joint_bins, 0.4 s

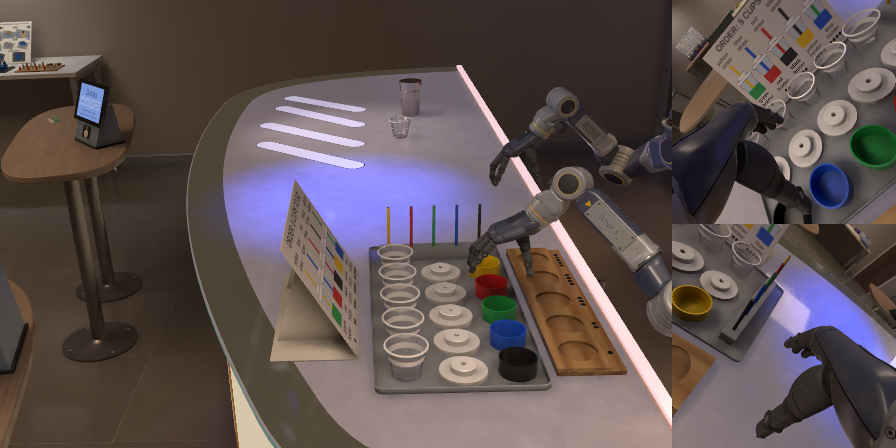R joints 73 67 -49 106 63 -98 13, 457 -377 183, 0 0 -100, 100 0 0, 96, tips 15 -12 123, 21 106 124, 4 106 125, -13 107 122, -28 104 102. L joints 30 70 -51 90 44 -89 23, 595 144 180, 8 0 -100, -97 23 -8, 96, tips 15 12 123, 21 -106 124, 4 -106 125, -13 -107 122, -28 -104 102. Torso joints 621. Base. Camera 905 1629 917, 2 -92 -39, -100 -1 -4

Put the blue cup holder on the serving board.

128 127 127 128 127 129 128 255 128 128 128 128 128 128 128 128 128 128 128 128 128 128 128 144 132 108 129 147 133 135 255 128 128 128 128 128 128 128 128 128 128 128 128 128 128 128 129 128 128 128
